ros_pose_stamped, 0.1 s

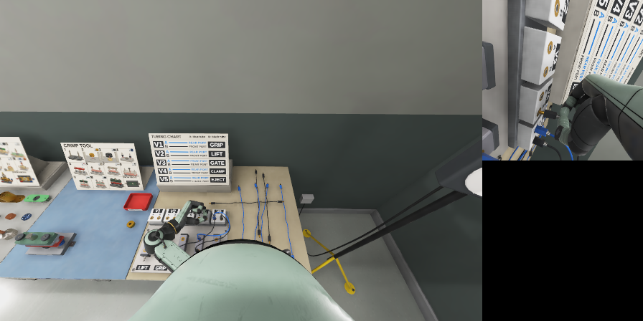R 459 170 106, 22 -88 -42, 97 24 0, 0, tips 22 47 129, 26 60 130, 8 54 76, -13 51 67. Base. Head 0 49. Camera 108 0 903, 66 0 -75, 0 -100 0
pose: {position: {x: 0.4592, y: 0.1698, z: 0.1059}, orientation: {x: 0.518, y: 0.663, z: -0.331, w: 0.427}}
gripper: {position: 0.0000}
thumb: {thumb_x: 0.0219, thumb_y: 0.0474, thumb_z: 0.1287}
index: {index_x: 0.0259, index_y: 0.0601, index_z: 0.1302}
middle: {middle_x: 0.0082, middle_y: 0.0540, middle_z: 0.0758}
ring: {ring_x: -0.0134, ring_y: 0.0514, ring_z: 0.0671}
base: {forward: 0.0000, left: 0.0000, turn_left: 0.000}
head: {pan: 0.001, tilt: 0.851}

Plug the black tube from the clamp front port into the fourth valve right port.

pose: {position: {x: 0.4535, y: 0.1720, z: 0.1034}, orientation: {x: 0.517, y: 0.664, z: -0.333, w: 0.426}}
gripper: {position: 0.0003}
thumb: {thumb_x: 0.0249, thumb_y: 0.0649, thumb_z: 0.1182}
index: {index_x: 0.0289, index_y: 0.0441, index_z: 0.1187}
middle: {middle_x: 0.0082, middle_y: 0.0542, middle_z: 0.0764}
ring: {ring_x: -0.0134, ring_y: 0.0515, ring_z: 0.0674}
base: {forward: 0.0002, left: 0.0000, turn_left: 0.000}
